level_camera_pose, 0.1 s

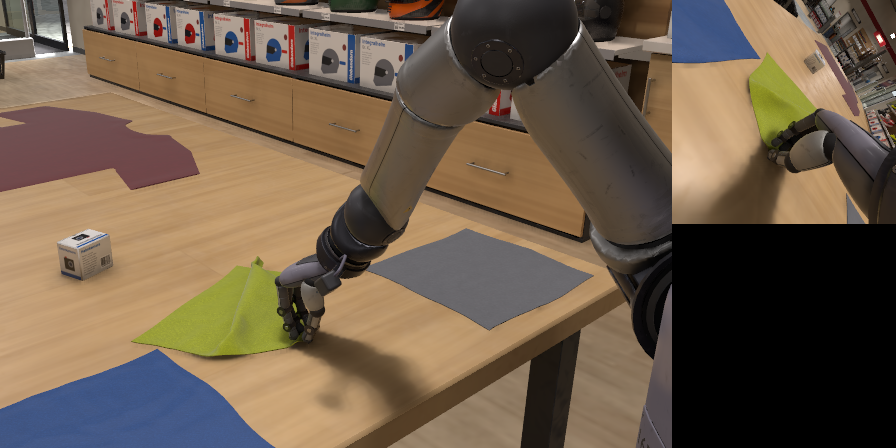R -42 460 785, -1 100 0, -80 -1 60, 5, tips 13 30 104, 18 47 106, 3 48 105, -11 47 102. Camera 473, 0 38 93, 100 0 0
R490615446499600500420499560005t500500500i500500500m500500500r500500500

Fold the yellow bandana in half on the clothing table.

R489616446500600500420500560000t500504500i500493499m500495500r501495500
